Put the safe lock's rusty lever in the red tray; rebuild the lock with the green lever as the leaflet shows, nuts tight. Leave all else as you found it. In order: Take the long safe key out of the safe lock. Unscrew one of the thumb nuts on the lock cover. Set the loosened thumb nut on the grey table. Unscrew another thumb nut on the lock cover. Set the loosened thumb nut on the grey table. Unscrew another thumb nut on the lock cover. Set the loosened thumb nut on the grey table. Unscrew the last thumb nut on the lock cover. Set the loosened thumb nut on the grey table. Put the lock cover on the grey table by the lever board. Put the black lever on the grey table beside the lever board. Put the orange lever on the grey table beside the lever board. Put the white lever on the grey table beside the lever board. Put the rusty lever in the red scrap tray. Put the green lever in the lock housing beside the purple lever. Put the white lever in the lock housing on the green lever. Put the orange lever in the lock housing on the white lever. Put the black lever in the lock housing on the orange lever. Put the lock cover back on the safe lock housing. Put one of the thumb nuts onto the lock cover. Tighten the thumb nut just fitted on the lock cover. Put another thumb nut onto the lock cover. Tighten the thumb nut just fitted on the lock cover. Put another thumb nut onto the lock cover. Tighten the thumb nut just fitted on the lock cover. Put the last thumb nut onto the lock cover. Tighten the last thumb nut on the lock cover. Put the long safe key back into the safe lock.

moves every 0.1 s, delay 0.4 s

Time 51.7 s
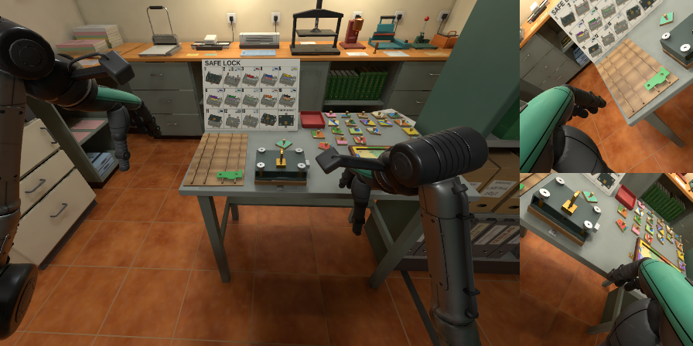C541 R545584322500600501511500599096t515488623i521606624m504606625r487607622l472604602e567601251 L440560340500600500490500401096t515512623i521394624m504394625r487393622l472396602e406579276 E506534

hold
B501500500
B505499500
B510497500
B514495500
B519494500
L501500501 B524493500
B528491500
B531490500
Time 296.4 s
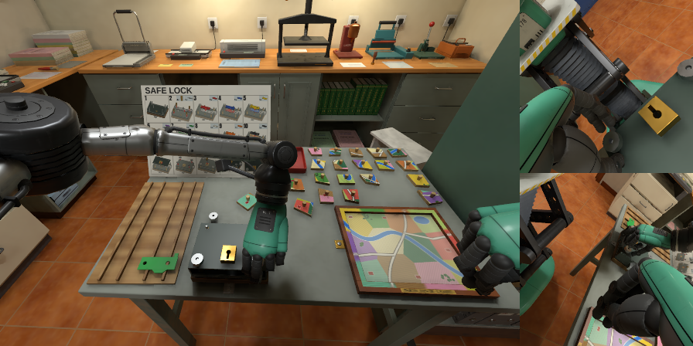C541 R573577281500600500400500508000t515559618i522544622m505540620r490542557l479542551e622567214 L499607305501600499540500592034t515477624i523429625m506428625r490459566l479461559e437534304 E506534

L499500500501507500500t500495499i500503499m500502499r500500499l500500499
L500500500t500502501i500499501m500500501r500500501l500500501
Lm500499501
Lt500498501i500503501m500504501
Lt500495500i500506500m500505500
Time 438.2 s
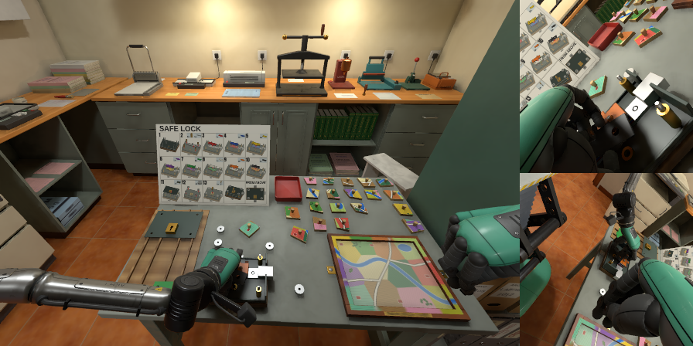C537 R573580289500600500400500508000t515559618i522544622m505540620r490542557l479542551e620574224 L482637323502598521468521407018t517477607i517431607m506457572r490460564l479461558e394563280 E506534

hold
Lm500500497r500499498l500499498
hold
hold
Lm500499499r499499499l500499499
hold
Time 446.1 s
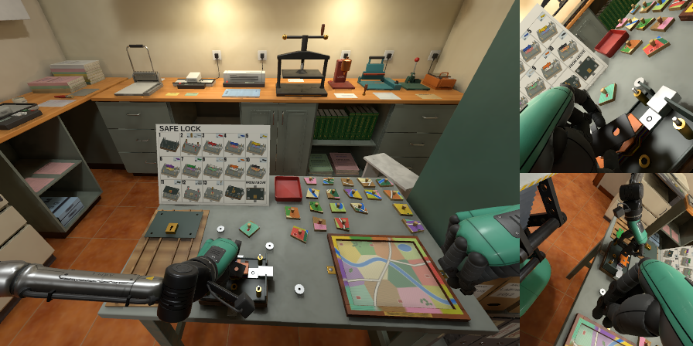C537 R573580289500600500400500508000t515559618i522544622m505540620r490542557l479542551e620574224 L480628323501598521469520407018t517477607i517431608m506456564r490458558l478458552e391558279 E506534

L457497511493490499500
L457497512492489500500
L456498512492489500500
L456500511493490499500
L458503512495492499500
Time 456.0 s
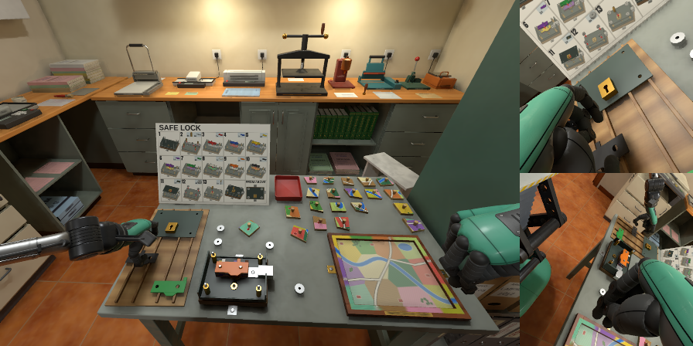C537 R573579289500600500400500508000t515559618i522544622m505540620r490542557l479542551e620574224 L427630337500600500498500400027t516482606i516424608m506456574r490459566l479461559e376544255 E506534

L545500492
L546500490e517509531
L546500490
L545501491
L545501491
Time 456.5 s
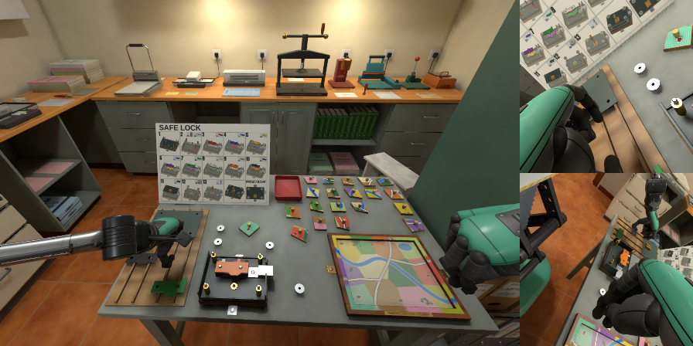C537 R573579289500600500400500508000t515559618i522544622m505540620r490542557l479542551e620574224 L449627333500600500497500400027t516482606i516424608m506456574r490459566l479461559e380548266 E506534

L543500493
L536501494
L527502495
L517504497
L509505498
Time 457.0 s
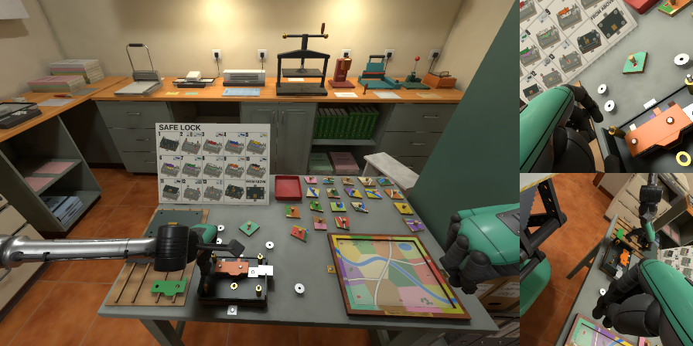C537 R573579289500600500400500508000t515559618i522544622m505540620r490542557l479542551e620573224 L473627328500600500497500400027t516482606i516424608m506456574r490459566l479461559e393554282 E506534

L504506499e505500504
L502507499
L501508500
L500510499
L500509500
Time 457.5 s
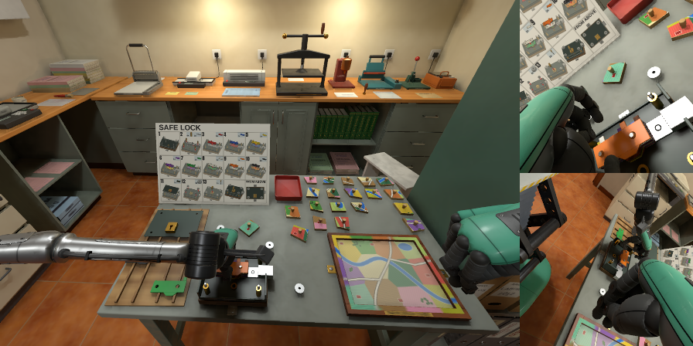C537 R573579289500600500400500508000t515559618i522544622m505540620r490542557l479542551e620574224 L481629327500600500497500400027t516482606i516424608m506456574r490459566l479461559e399558287 E506534

L500508500
L500508499
L500508499
hold
hold
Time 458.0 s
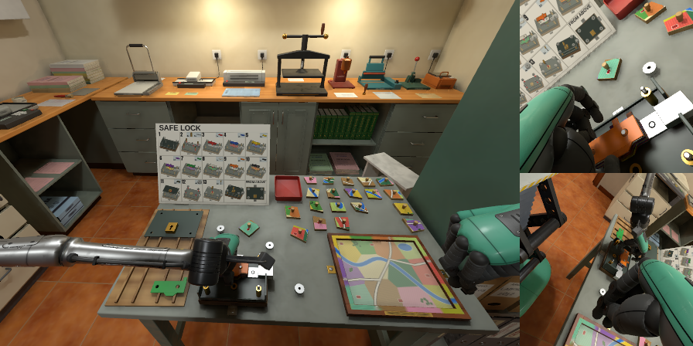C537 R573579289500600500400500508000t515559618i522544622m505540620r490542557l479542551e620574224 L482634327500600500497500400027t516482606i516424608m506456574r490459566l479461559e400560287 E506534

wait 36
L500501500
L500503500
L500504500
L501504500
hold
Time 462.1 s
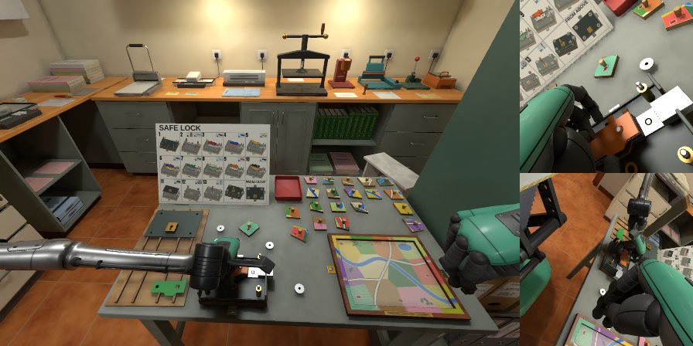C537 R573579289500600500400500508000t515559618i522544622m505540620r490542557l479542551e620574224 L482636327500600500497500400027t516482606i516424608m506456574r490459566l479461559e401561287 E506534

hold
hold
Lt500495500i500505500
hold
Li501505500
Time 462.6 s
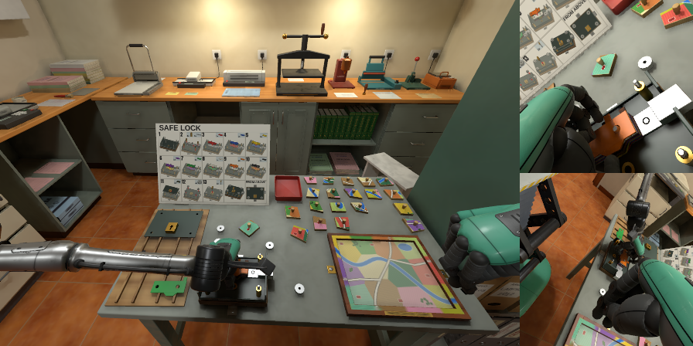C537 R573579289500600500400500508000t515559618i522544622m505540620r490542557l479542551e620574224 L482638327500600500497500400027t516482606i516424608m506456574r490459566l479461559e401562287 E506534

Li501505500
Lt500503500i501505500
Li501505500
Lt500500499i500501499m500500499
Lt500497499i500503498m500500497r500500497l500500497
hold
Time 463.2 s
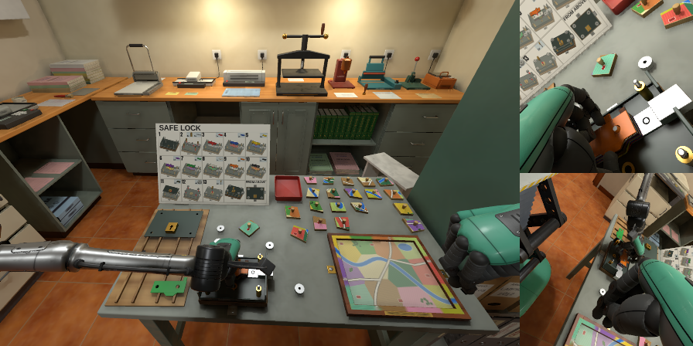C537 R573579289500600500400500508000t515559618i522544622m505540620r490542557l479542551e620574224 L482638327500600500497500400020t516478607i517430608m506456574r490459566l479461559e401562287 E506534

Lm500500497r500500497
Lm500500497r500500497l500499498
Lt500499500m500500497r500499498
hold
hold
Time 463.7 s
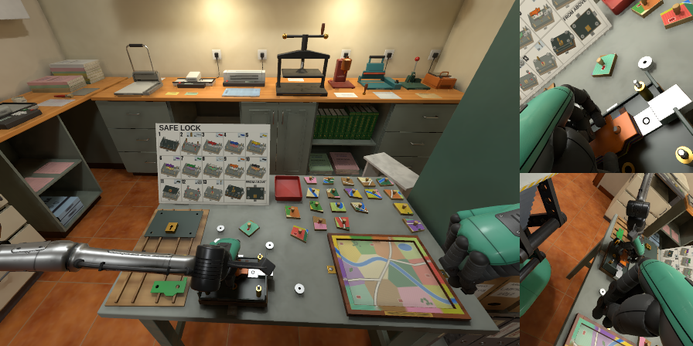C537 R573579289500600500400500508000t515559618i522544622m505540620r490542557l479542551e620574224 L482638327500600500497500400020t516479606i517431608m506456571r490459563l479461557e401561287 E506534

L499499500
L499498500
L500497500
L501496500
L500495500
L500495501
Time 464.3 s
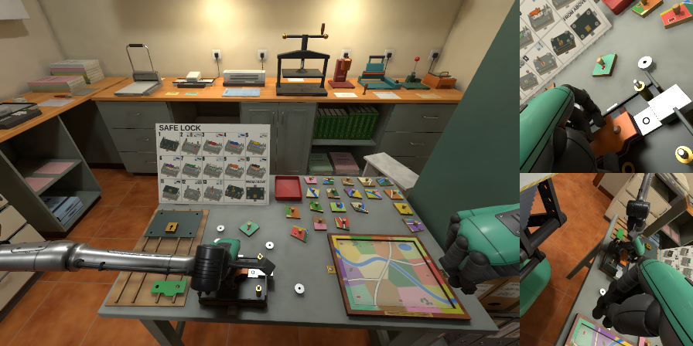C537 R573579289500600500400500508000t515559618i522544622m505540620r490542557l479542551e620574224 L482637327500600500497500400020t516479607i517431608m506456568r490459561l478460555e401561287 E506534

L500496501
L500497500
L500498500
hold
hold
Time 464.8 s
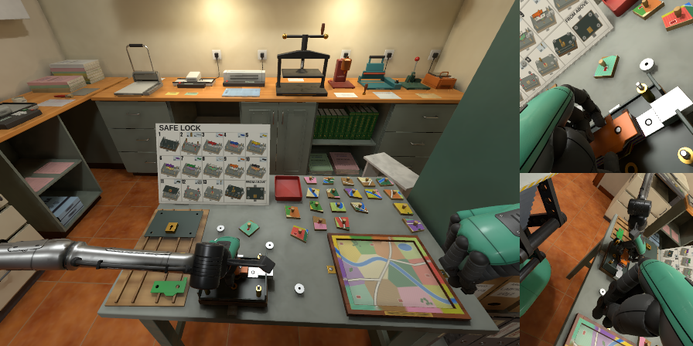C537 R573579289500600500400500508000t515559618i522544622m505540620r490542557l479542551e620574224 L482635327500600500497500400020t516479607i517431608m506456568r490459561l478460555e401561287 E506534

Lt500498498i501504499m500500499r500500499l501500499
Lt500497498
Lm500500498r500499498l500500498
Lr500499498
Lm500499498r500499498
Lt499498499l500499499
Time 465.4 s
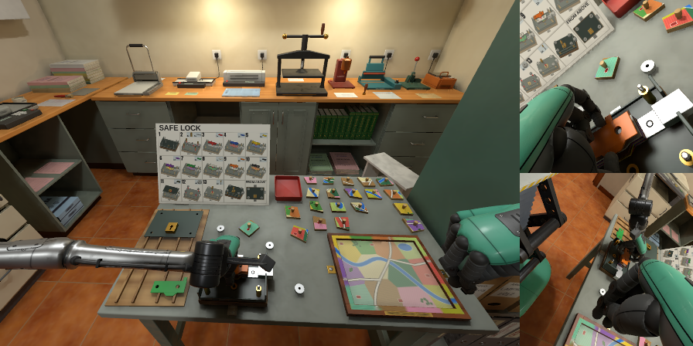C537 R573579289500600500400500508000t515559618i522544622m505540620r490542557l479542551e620574224 L482635327500600500497500400020t517479607i517431608m506456568r490459560l479460555e401561287 E506534

hold
hold
hold
L500499500
hold
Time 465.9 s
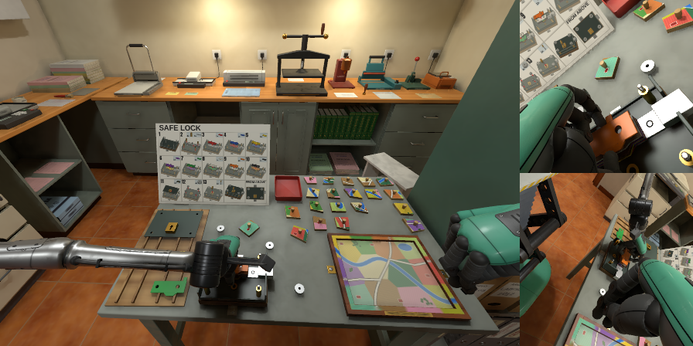C537 R573579289500600500400500508000t515559618i522544622m505540620r490542557l479542551e620574224 L482635327500600500497500400020t516478607i517431608m506455565r490458558l478459552e401561287 E506534

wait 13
L500493500
L500487500
L499484500
L496486500
L489490503e492490496
L482494506
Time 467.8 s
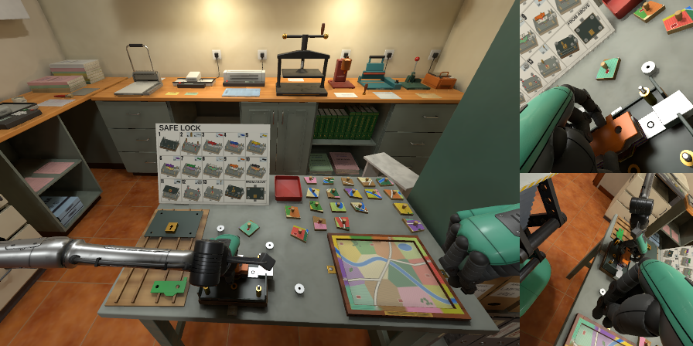C537 R573579289500600500400500508000t515559618i522544622m505540620r490542557l479542551e620574224 L482632327500600500497500400020t516478607i517431608m506455565r490458558l478459552e400560287 E506534

L472496509
L463498510499499500500
L458498512500498500500
L457499512
L458500512500499500500
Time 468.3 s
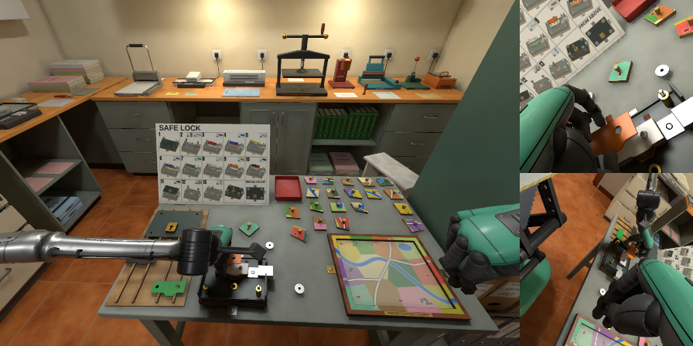C537 R573579289500600500400500508000t515559618i522544622m505540620r490542557l479542551e620574224 L474628329500600500497500400020t516478607i517431608m506455565r490458558l478459552e394555283 E506534

L459500512500499500500e484487478
L461501511500499500500
L463503510
L473512507500499500500
L485521505
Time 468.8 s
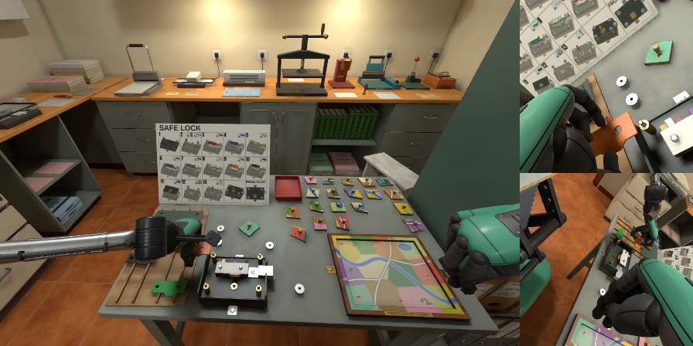C537 R573579289500600500400500508000t515559618i522544622m505540620r490542557l479542551e620574224 L453628336500600500500500400020t516478607i517431608m506455565r490458558l478459552e383549270 E506534

L493524503
L497522502
L498516501
L499511500
L500508501
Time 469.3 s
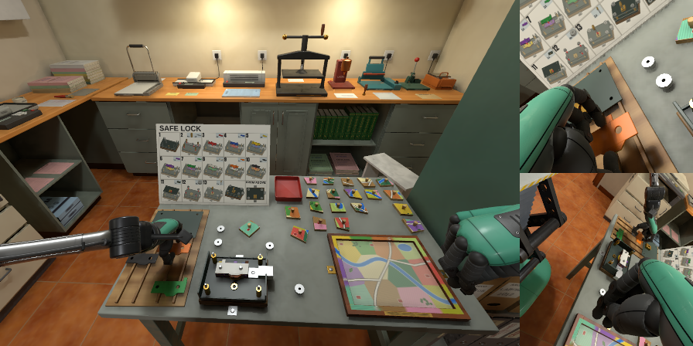C537 R573579289500600500400500508000t515559618i522544622m505540620r490542557l479542551e620574224 L440636339500600499501499400020t516478607i517431608m506455565r490458558l478459552e381549266 E506534

L500509501
L500509500
L500509499
L500508500
L501507500
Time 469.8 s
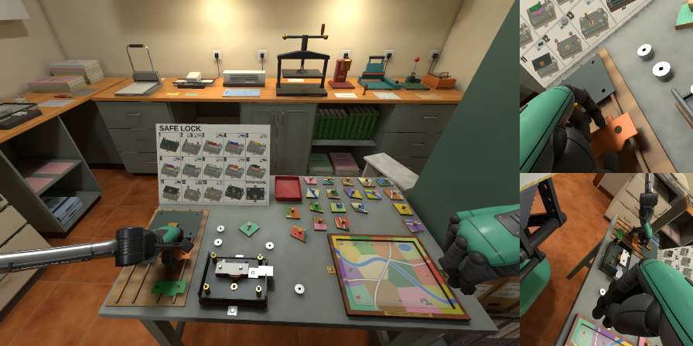C537 R573579289500600500400500508000t515559618i522544622m505540620r490542557l479542551e620574224 L440642340500600500501500400020t516478607i517431608m506455565r490458558l478459552e382552268 E506534

L501504500
L500501500
hold
hold
hold
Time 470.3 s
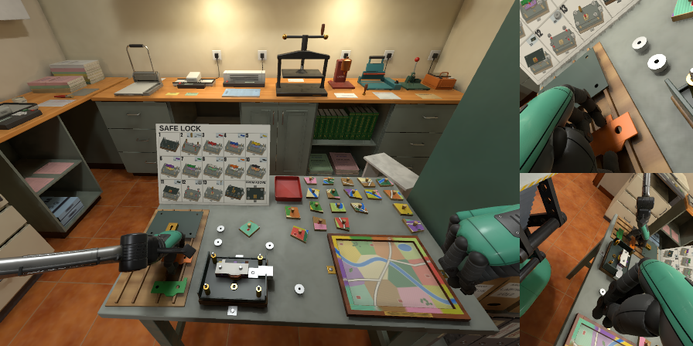C537 R573579289500600500400500508000t515559618i522544622m505540620r490542557l479542551e620574224 L440646340500600500501500400020t516478607i517431608m506455565r490458558l478459552e383554269 E506534

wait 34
L500501500
hold
L500501500
Li500504499
Lt500499500i500501500
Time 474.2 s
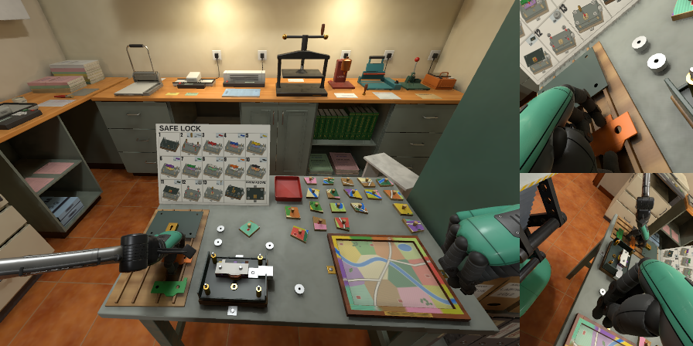C537 R573579289500600500400500508000t515559618i522544622m505540620r490542557l479542551e620574224 L440647340500600500501500400020t516478607i517431608m506455565r490458558l478459552e383554269 E506534

Lt500501500i500499500
Lt500502500
Lt500503500i500498500
Lt500503500i500497500
Lt499504500i499494500m500500501r500501501l500501501
Lt500502500m500501505r500500502l501502503
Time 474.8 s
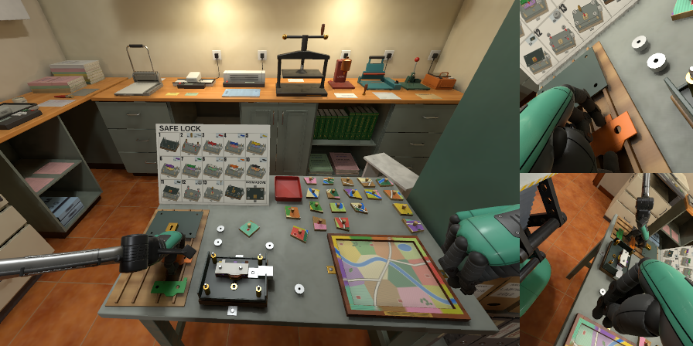C537 R573579289500600500400500508000t515559618i522544622m505540620r490542557l479542551e620574224 L440647340500600500501500400021t516479607i517430608m506455565r490458558l478459552e383554269 E506534

Lm500500506r500500502l500501502
Lm500500506r500503504l500500502
Lm500500504r500503504l500500502
Lm500501503
Lr500500502l500500502
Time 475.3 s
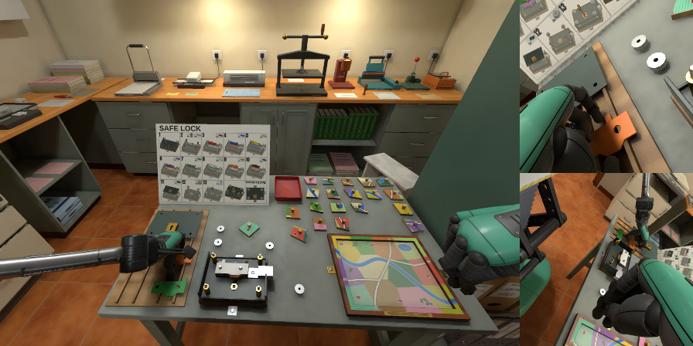C537 R573579289500600500400500508000t515559618i522544622m505540620r490542557l479542551e620574224 L440647340500600500501500400028t516483607i516424608m506456569r490458560l478460555e383554269 E506534

hold
Lr500499502l500500502
Lr500499502l501501502
L500498500l501501502
L500493499
L500488499
L500486500
L501486500
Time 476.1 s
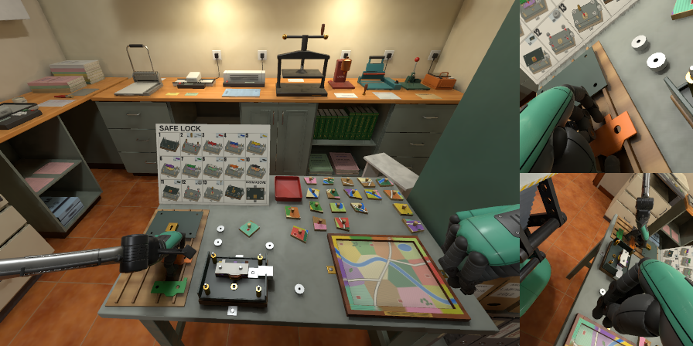C537 R573579289500600500400500508000t515559618i522544622m505540620r490542557l479542551e620574224 L440647340500600500501500400028t516483607i516424608m506457574r490460566l479461559e383554269 E506534

L502486499
L505484497500501500500t500499500i500501500e498492499
L510481495500502500500
L516477493500502500500i500501499
L521475491500502501500t500496499i500503499m500500499r500500499l500500499
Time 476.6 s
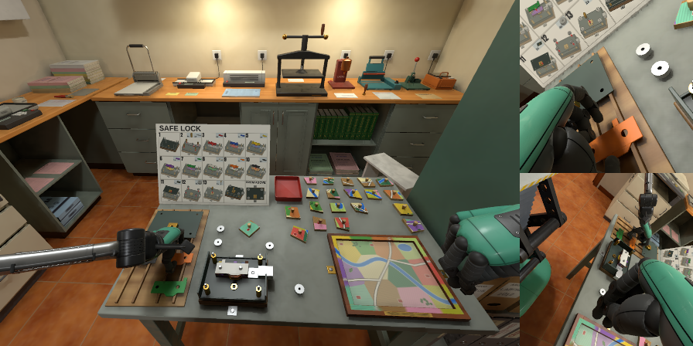C537 R573579289500600500400500508000t515559618i522544622m505540620r490542557l479542551e620574224 L440641340500600500501500400028t516483607i516424608m506457574r490460566l479461560e382551267 E506534

L527478490499502501500t500499500i500501500m500499500r499500500l501500500
L535487488t500497499i500503499m500500499r500500499l500500499
L541496488t500501500i500500501m500500501r500500501l500500501
L544501488t500501500e521511528
L543502490t500501500i500499500e523511528
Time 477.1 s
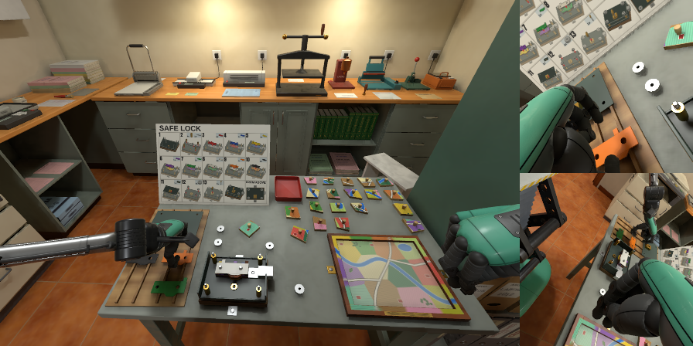C537 R573579289500600500400500508000t515559618i522544622m505540620r490542557l479542551e620574224 L448630336500600500498500400024t516480607i516426607m506457574r490460566l479461559e382549268 E506534

L538502490e522511524
L530503491r500500499e519510518
L519504493e513507512
L510505496
L505506499
